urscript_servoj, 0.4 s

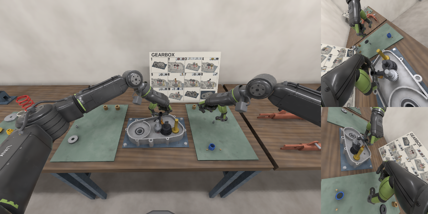R joints 85 62 -84 105 94 -55 -9, 490 -218 118, 0 0 -100, 64 77 0, 30, tips 15 16 107, 16 78 107, 6 43 74, -10 40 66, -21 39 59. L joints 77 22 -76 76 99 -65 -37, 526 -4 86, -2 -2 -100, -10 100 -2, 5, tips 17 -32 107, 18 -60 108, 6 -45 63, -10 -43 56, -22 -42 51. Torso joints 330. Base. Head 0 43. Camera 106 -1 536, 73 0 -68, 0 -100 0
servoj([1.4813, 1.0887, -1.4728, 1.8384, 1.6322, -0.9591, -0.1608]) # right
rq_move(176) # right
set_thumb([0.015, 0.016, 0.107]) # right
set_index([0.016, 0.078, 0.107]) # right
set_middle([0.006, 0.043, 0.074]) # right
set_ring([-0.010, 0.040, 0.066]) # right
set_little([-0.021, 0.039, 0.059]) # right
servoj([1.3472, 0.3906, -1.3307, 1.3197, 1.7335, -1.1277, -0.6476]) # left
rq_move(242) # left
set_thumb([0.017, -0.032, 0.107]) # left
set_index([0.018, -0.060, 0.108]) # left
set_middle([0.006, -0.045, 0.063]) # left
set_ring([-0.010, -0.043, 0.056]) # left
set_little([-0.022, -0.042, 0.051]) # left
set_torso([0.330])
set_base([0.000, 0.000, 0.0000])
set_head([-0.0007, 0.7511])

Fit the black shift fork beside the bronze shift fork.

rq_move(175) # right
set_little([-0.021, 0.039, 0.060]) # right
servoj([1.3415, 0.3860, -1.3312, 1.3110, 1.7312, -1.1245, -0.6544]) # left
rq_move(255) # left
set_thumb([0.017, -0.037, 0.105]) # left
set_index([0.019, -0.053, 0.104]) # left
set_ring([-0.011, -0.043, 0.056]) # left
set_head([0.0012, 0.7510])
